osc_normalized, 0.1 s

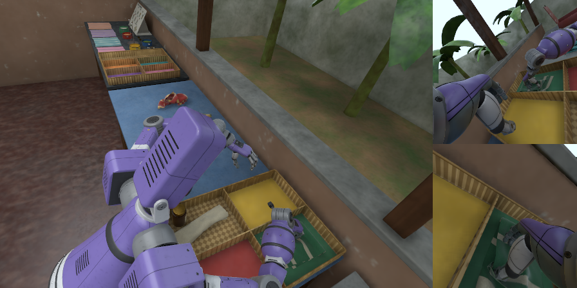R 660 -110 28, -4 0 -100, 98 -19 -4, 59, tips 14 10 124, 21 84 125, 4 84 125, -13 85 122. L 555 167 242, 21 -22 -95, -67 68 -31, 50, tips 15 -14 124, 21 -79 125, 4 -80 125, -13 -80 122. Base. Camera 25 -405 1025, 40 64 -66, 89 -45 11

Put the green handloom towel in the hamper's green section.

[-0.014, 0.004, 0.000, 0.000, -0.016, 0.001, -0.46, 0.000, -0.040, 0.000, 0.000, 0.038, 0.000, 0.000, 0.034, 0.000, 0.000, 0.038, 0.000, 0.000, 0.000, 0.000, 0.000, 0.000, 0.000, -0.04, 0.000, 0.000, 0.000, 0.000, 0.000, 0.000, 0.000, 0.000, 0.000, 0.000, 0.000, 0.000, 0.000, 0.000, 0.000]
